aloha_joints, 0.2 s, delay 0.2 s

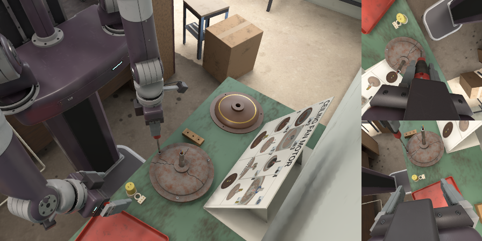R joints 22 14 59 88 51 45 -154, 369 -183 206, 4 58 -82, 100 -7 0, 94. L joints -31 19 35 112 1 14 -99, 318 32 206, 0 0 -100, -78 63 0, 33. Torso joints 864. Base. Camera 676 -288 865, -38 47 -80, 78 63 0
[-0.544, 0.331, 0.604, 1.958, 0.021, 0.246, -1.731, 0.35, 0.387, 0.243, 1.035, 1.527, 0.896, 0.777, -2.682, 1.00, 0.864, 0.000, 0.000, 0.000]

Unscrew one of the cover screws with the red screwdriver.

[-0.546, 0.338, 0.614, 1.957, 0.009, 0.230, -1.876, 0.25, 0.387, 0.244, 1.035, 1.527, 0.896, 0.777, -2.681, 1.00, 0.864, 0.000, 0.000, 0.000]
